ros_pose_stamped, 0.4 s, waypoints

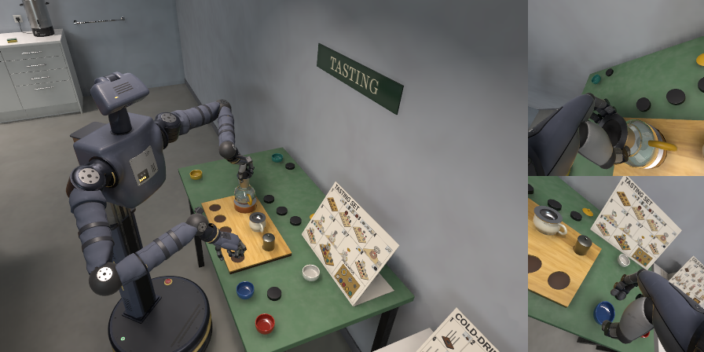R 503 -67 174, 0 0 -100, 77 64 0, 44, tips 15 17 124, 24 76 125, 6 76 125, -10 40 66, -21 39 59. L 355 383 204, 0 0 -100, -19 -98 0, 49, tips 15 -15 124, 21 -77 125, 4 -80 125, -13 -78 122, -28 -76 109. Base. Camera 994 -901 1186, -32 76 -56, 92 39 0
right_pose: {position: {x: 0.5026, y: -0.0666, z: 0.1739}, orientation: {x: -0.422, y: -0.906, z: -0.001, w: 0.001}}
right_gripper: {position: 0.0440}
right_thumb: {thumb_x: 0.0152, thumb_y: 0.0172, thumb_z: 0.1244}
right_index: {index_x: 0.0238, index_y: 0.0761, index_z: 0.1255}
right_middle: {middle_x: 0.0063, middle_y: 0.0763, middle_z: 0.1249}
right_ring: {ring_x: -0.0096, ring_y: 0.0399, ring_z: 0.0658}
right_little: {little_x: -0.0214, little_y: 0.0390, little_z: 0.0593}
left_pose: {position: {x: 0.3555, y: 0.3825, z: 0.2043}, orientation: {x: -0.996, y: 0.094, z: 0.001, w: 0.000}}
left_gripper: {position: 0.0488}
left_thumb: {thumb_x: 0.0150, thumb_y: -0.0149, thumb_z: 0.1241}
left_index: {index_x: 0.0209, index_y: -0.0772, index_z: 0.1253}
left_middle: {middle_x: 0.0039, middle_y: -0.0803, middle_z: 0.1255}
left_ring: {ring_x: -0.0129, ring_y: -0.0778, ring_z: 0.1218}
left_little: {little_x: -0.0279, little_y: -0.0756, little_z: 0.1094}
base: {forward: 0.0000, left: 0.0000, turn_left: 0.000}

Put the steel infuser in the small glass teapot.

right_pose: {position: {x: 0.5025, y: -0.0664, z: 0.1742}, orientation: {x: -0.422, y: -0.906, z: -0.001, w: 0.001}}
right_thumb: {thumb_x: 0.0153, thumb_y: 0.0173, thumb_z: 0.1244}
right_index: {index_x: 0.0237, index_y: 0.0759, index_z: 0.1255}
right_middle: {middle_x: 0.0063, middle_y: 0.0764, middle_z: 0.1249}
right_ring: {ring_x: -0.0097, ring_y: 0.0400, ring_z: 0.0657}
right_little: {little_x: -0.0213, little_y: 0.0390, little_z: 0.0593}
left_pose: {position: {x: 0.3560, y: 0.3841, z: 0.1729}, orientation: {x: -0.996, y: 0.094, z: 0.001, w: 0.000}}
left_gripper: {position: 0.0339}
left_thumb: {thumb_x: 0.0154, thumb_y: -0.0202, thumb_z: 0.1244}
left_index: {index_x: 0.0208, index_y: -0.0760, index_z: 0.1252}
left_middle: {middle_x: 0.0040, middle_y: -0.0781, middle_z: 0.1252}
left_ring: {ring_x: -0.0128, ring_y: -0.0775, ring_z: 0.1217}
left_little: {little_x: -0.0278, little_y: -0.0762, little_z: 0.1094}
base: {forward: -0.0002, left: 0.0000, turn_left: 0.000}
